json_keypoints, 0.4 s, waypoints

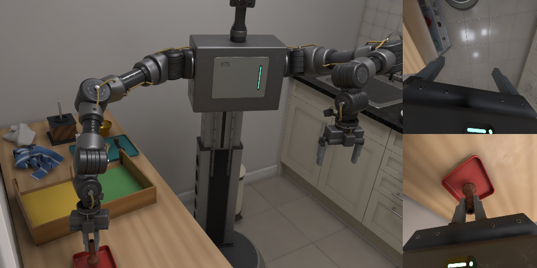R 595 -551 90, 17 -1 -98, 4 100 0, 18. L 538 233 326, 0 0 -100, 0 100 0, 110. Base. Camera 1534 -404 1010, -86 16 -49, 16 99 5
{"right": {"points": [574.0, -550.7, 208.7, 593.9, -570.2, 90.5, 595.6, -532.5, 90.5]}, "left": {"points": [538.2, 232.6, 446.3, 538.2, 297.6, 326.3, 538.2, 167.6, 326.3]}, "base": [0.0, 0.0, 0.000]}

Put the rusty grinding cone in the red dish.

{"right": {"points": [575.0, -549.9, 183.6, 595.4, -560.6, 65.5, 596.3, -540.7, 65.5]}, "left": {"points": [538.4, 232.8, 446.2, 538.3, 297.8, 326.2, 538.4, 167.8, 326.2]}}
